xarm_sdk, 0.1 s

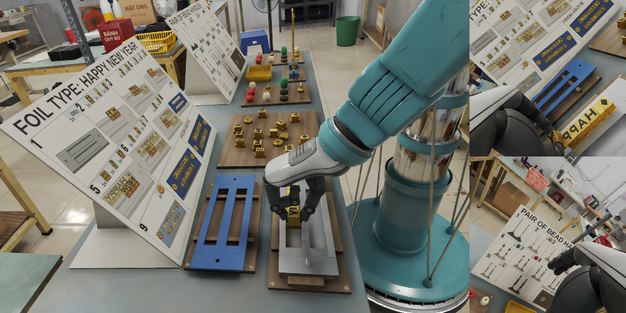R 464 -89 319, 0 0 -100, 100 0 0, 96, tips 15 -12 123, 21 106 124, 4 106 125. L 248 509 47, 0 0 -100, -97 -23 0, 6, tips 14 -32 124, 15 -60 126, 7 -45 64. Base. Camera 170 821 379, 38 -73 -56, -92 -38 -13
right.set_servo_cartesian([463.7, -89.3, 319.3, -180.0, 0.0, 90.0])
right.set_gripper_position(850)
right.move_thumb(15.0, -11.9, 123.1)
right.move_index(21.2, 105.6, 124.3)
right.move_middle(4.0, 106.2, 125.3)
left.set_servo_cartesian([248.4, 509.5, 47.2, -179.9, -0.1, -76.7])
left.set_gripper_position(50)
left.move_thumb(14.4, -32.0, 124.2)
left.move_index(15.5, -60.4, 125.6)
left.move_middle(6.7, -44.8, 64.4)
base.move(0.0, 0.0, 0.0)

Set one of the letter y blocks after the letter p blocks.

right.set_servo_cartesian([463.9, -89.2, 319.8, -180.0, 0.0, 90.0])
left.set_servo_cartesian([247.5, 513.7, 44.2, -179.6, 0.2, -74.7])
left.set_gripper_position(0)
left.move_thumb(14.7, -38.9, 122.3)
left.move_index(16.3, -54.2, 123.4)
left.move_middle(6.6, -44.7, 65.0)
base.move(-0.2, -0.1, 0.0)
